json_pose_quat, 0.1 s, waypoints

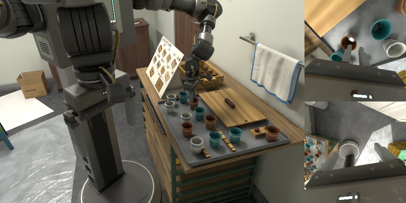R 544 -275 430, 0 0 -100, 0 -100 0, 110. L 278 401 95, -3 10 -99, 23 -97 -10, 22. Base. Camera 863 -449 718, -62 58 -53, 71 70 -7
{"right": {"position": [0.544, -0.275, 0.430], "rotation": [0.000, 1.000, 0.000, 0.000], "gripper": 0.110}, "left": {"position": [0.278, 0.401, 0.095], "rotation": [0.050, -0.992, -0.117, 0.009], "gripper": 0.022}, "base": [0.000, 0.000, 0.000]}

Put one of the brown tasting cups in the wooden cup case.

{"right": {"position": [0.543, -0.275, 0.430]}, "left": {"position": [0.278, 0.401, 0.089], "rotation": [0.050, -0.992, -0.118, 0.007]}, "base": [0.000, 0.000, -0.001]}
